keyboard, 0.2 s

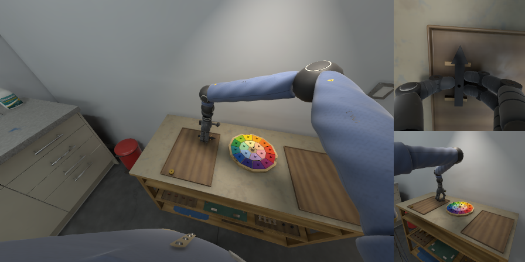R 62 706 642, 0 100 0, -25 0 -97, 15, tips 0 -20 158, 15 17 160, -15 19 160. Base. Camera 713, 0 70 71, 100 0 0

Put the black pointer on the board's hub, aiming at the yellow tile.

> x15 thumb 0 1 0 index 0 -1 0
